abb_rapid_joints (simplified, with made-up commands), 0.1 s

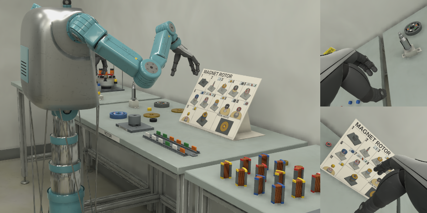R joints 48 29 -31 112 30 -102 38, 513 -197 276, 0 0 -100, 100 0 0, 96, tips 15 -12 123, 21 106 124, 4 106 125. L joints 37 105 -62 131 39 -52 85, 341 476 206, 0 1 -100, -87 -50 0, 46, tips 15 -17 124, 21 -77 125, 4 -78 125. Torso joints 432. Base. Camera -524 -2049 551, 43 88 -20, 90 -44 1
T_ROB_R: MoveAbsJ [47.9,28.9,-31.3,112.1,29.5,-101.9,38.1], v10, fine, tool0;
T_ROB_R: g_MoveTo 96.0;
T_ROB_R: Set_thumb [15.0,-12.0,123.1];
T_ROB_R: Set_index [21.2,105.6,124.3];
T_ROB_R: Set_middle [4.0,106.3,125.3];
T_ROB_L: MoveAbsJ [37.5,104.8,-61.6,130.6,39.5,-51.5,85.3], v10, fine, tool0;
T_ROB_L: g_MoveTo 45.6;
T_ROB_L: Set_thumb [14.7,-16.7,124.1];
T_ROB_L: Set_index [21.0,-77.1,125.2];
T_ROB_L: Set_middle [4.2,-77.5,124.8];
Set_torso [431.5];
Set_base [0.0,0.0,0.0];

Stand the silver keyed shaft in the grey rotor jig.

T_ROB_R: MoveAbsJ [48.0,28.8,-31.4,112.0,29.4,-102.0,38.0], v200, fine, tool0;
T_ROB_L: MoveAbsJ [37.5,104.8,-61.7,130.6,39.4,-51.4,85.4], v300, fine, tool0;
T_ROB_L: g_MoveTo 45.9;
T_ROB_L: Set_thumb [14.7,-16.3,124.2];
T_ROB_L: Set_index [21.0,-77.4,125.2];
T_ROB_L: Set_middle [4.2,-77.7,124.8];
Set_base [-1.4,36.5,-6.9];
